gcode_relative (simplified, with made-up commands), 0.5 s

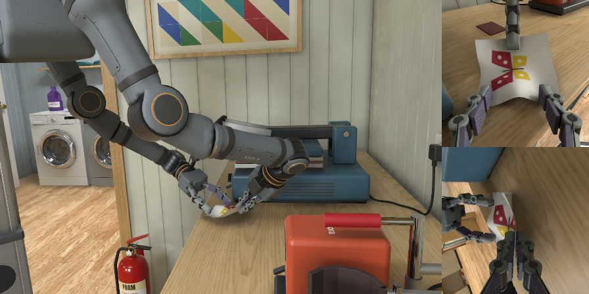R 448 -182 42, -5 71 -71, 6 -70 -71, 1. L 436 -76 20, 8 -91 -40, -100 -9 0, 64. Camera -133 -893 400, 57 79 -21, 80 -59 -5

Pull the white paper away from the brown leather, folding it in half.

T1 G91 G1 X0.0 Y0.0 Z0.0 A0.0 B0.0 C0.0 S0.0
T2 G91 G1 X-0.7 Y-1.2 Z-3.6
